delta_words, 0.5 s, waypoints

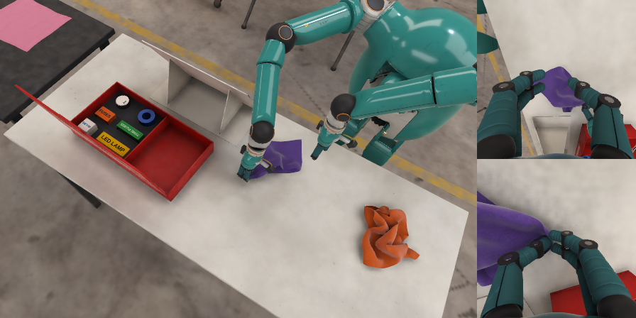R 84 1020 472, -14 97 -18, -57 -23 -79, 0, tips 0 -16 143, 12 -3 144, -12 -3 144. L 316 883 507, 0 100 1, -60 1 -80, 34, tips 0 26 145, 12 -25 147, -12 -25 147. Base. Camera 1041, 5 88 47, 100 -6 0

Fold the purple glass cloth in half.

R down 2 tipaway 0t500524488i500483490m500483490 L left 14 down 33 away 56 tipaway 1 cw 22 close 15t500488496i500510497m500510497 B500500500
